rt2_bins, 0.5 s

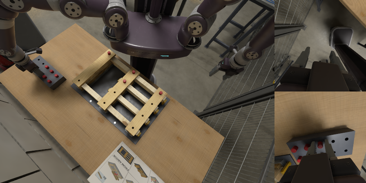R 221 -648 61, 0 0 -100, -59 -81 0, 31. L 188 402 156, 0 0 -100, -20 -98 0, 69. Base. Camera 562 -85 768, -36 4 -93, -6 100 7

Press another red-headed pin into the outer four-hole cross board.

0 128 128 130 128 128 128 254 128 128 128 128 128 128 67 128 128 128
